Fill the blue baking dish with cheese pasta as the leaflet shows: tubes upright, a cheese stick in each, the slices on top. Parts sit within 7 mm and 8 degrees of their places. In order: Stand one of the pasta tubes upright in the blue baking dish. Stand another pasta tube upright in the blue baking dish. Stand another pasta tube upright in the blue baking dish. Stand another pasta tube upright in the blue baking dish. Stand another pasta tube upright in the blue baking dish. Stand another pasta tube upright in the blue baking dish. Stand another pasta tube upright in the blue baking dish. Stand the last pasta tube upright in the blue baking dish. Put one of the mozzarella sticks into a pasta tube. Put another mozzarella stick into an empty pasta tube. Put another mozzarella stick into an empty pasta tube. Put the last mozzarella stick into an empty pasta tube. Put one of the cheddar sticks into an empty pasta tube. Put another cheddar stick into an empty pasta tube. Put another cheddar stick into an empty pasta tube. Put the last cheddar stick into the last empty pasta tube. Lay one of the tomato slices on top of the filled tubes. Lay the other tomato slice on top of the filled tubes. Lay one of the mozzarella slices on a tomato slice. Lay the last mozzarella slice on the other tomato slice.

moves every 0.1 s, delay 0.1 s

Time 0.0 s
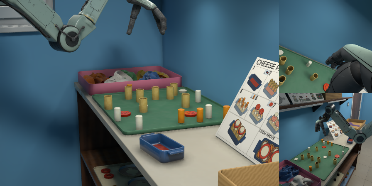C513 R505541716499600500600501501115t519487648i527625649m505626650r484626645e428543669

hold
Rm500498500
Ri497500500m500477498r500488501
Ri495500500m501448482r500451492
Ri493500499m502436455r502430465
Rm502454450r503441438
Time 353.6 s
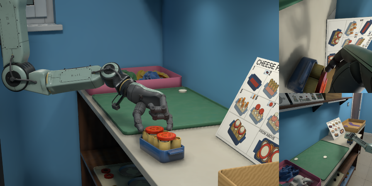C513 R509604584507550414600502510045t520512649i519600650m508553589r487548579e390573642

R499489501
R499486504
R499486509
R498492521500499500500
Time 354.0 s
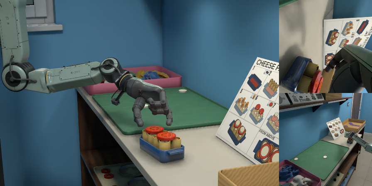C513 R509600585507550414600502510045t520512649i519600650m508553589r487548579e390573642

R497497534500498500500
R497500540
R498500542500499499500
R499502543500498499500
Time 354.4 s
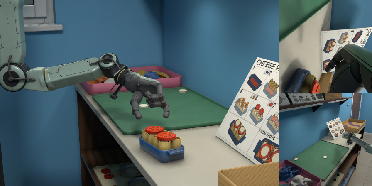C513 R507598600509550414599502512045t520512649i519600650m508553589r487548579e386573642

R500502542500498500500
R500501542500498500500
R500500543
R500500544501499500500
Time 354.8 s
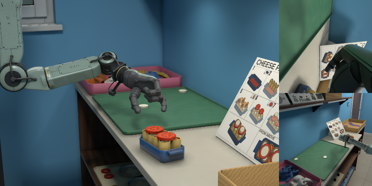C513 R506598619513549414599501515045t520512649i519600650m508553589r487548579e385573641

R500499544501498500500
R499500543500498500500
R499501542500499500500
R498503542501499500500
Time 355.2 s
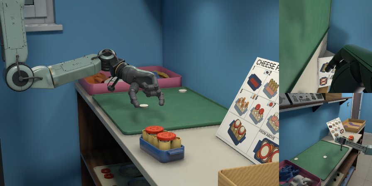C513 R505598638515549414598500518045t520512649i519600650m508553589r487548579e389573642

R498504542501498500500
R499505542
R499505541500499501500
R499505542500498501500
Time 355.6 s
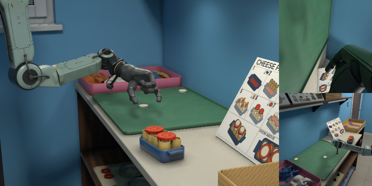C513 R504600657517550415598500520045t520512649i519600650m508553589r487548579e394573645

R498505542501498500500
R498506542501498500500
R498506542
R498505542501499501500
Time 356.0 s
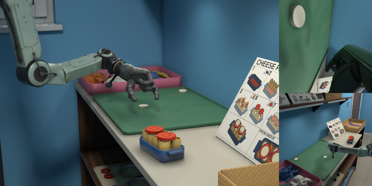C513 R503603676520549415597500523045t520512649i519600650m508553589r487548579e400572652

R499505542501498501500
R499505542
R499505542500499500500
R499504539500498501500
